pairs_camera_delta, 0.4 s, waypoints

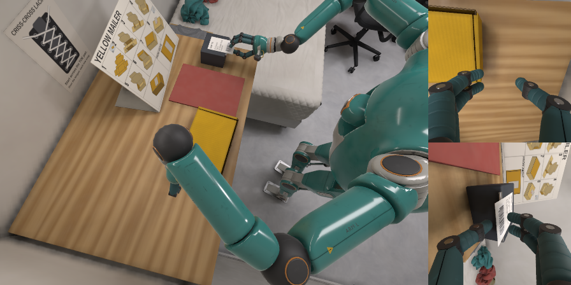R 89 -424 866, -93 -11 36, -29 -40 -87, 24, tips 0 -20 144, 12 20 145, -12 22 146. L -93 102 569, -8 43 90, -29 85 -43, 50, tips 0 34 145, 12 -33 147, -12 -33 146. Base. Camera 741, 5 -34 -94

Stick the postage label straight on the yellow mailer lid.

R: position x=+0 y=+0 z=+0 grip=-7 thumb thumb_x=+0 thumb_y=+3 thumb_z=+1 index index_x=+0 index_y=-4 index_z=+1 middle middle_x=+0 middle_y=-5 middle_z=+1 | L: position x=+0 y=+0 z=+0 grip=+1 thumb thumb_x=+0 thumb_y=+0 thumb_z=+0 index index_x=+0 index_y=+0 index_z=+1 middle middle_x=+0 middle_y=+0 middle_z=+0 | base forward=+0 left=+0 turn_left=+0.0
